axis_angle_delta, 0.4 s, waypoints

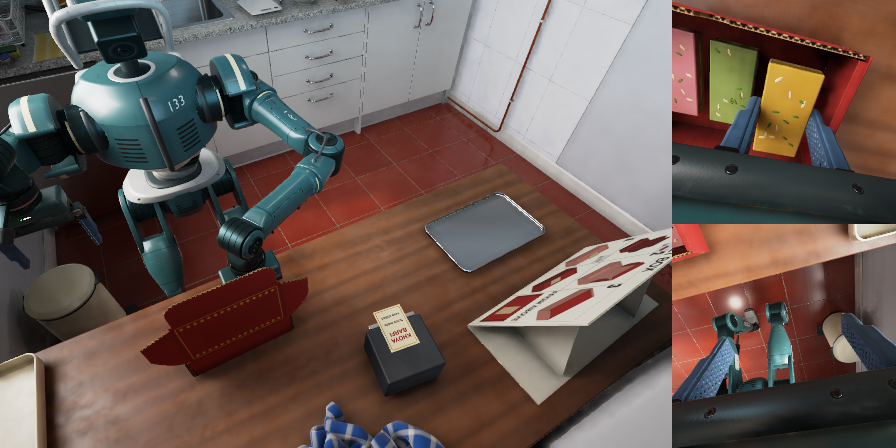R 348 -228 1081, 0 0 -100, 0 -100 0, 110. L 516 67 916, 0 0 -100, -1 100 0, 46. Base. Camera 963 12 1637, -58 32 -75, 47 88 1

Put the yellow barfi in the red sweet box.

right position: 0.0 0.0 0.0
left position: 0.1 0.0 -0.8; rotation: 0.17 0.11 0.98 0.6; gripper: 4.3
base: 0.0 0.0 0.0
